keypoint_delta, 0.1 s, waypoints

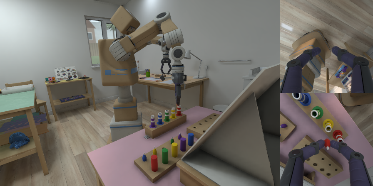R 179 229 672, 0 100 -1, 15 1 99, 8, tips 0 -11 145, 0 14 146. L 250 167 1377, 0 100 0, 91 0 -41, 23, tips 0 20 146, 0 -20 147. Base. Camera 364, -2 25 97, 100 6 0

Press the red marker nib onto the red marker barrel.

R515502530502501511499501494t500513494i500480490 L499500500506500498498500502t500501500i500499500 B500500501
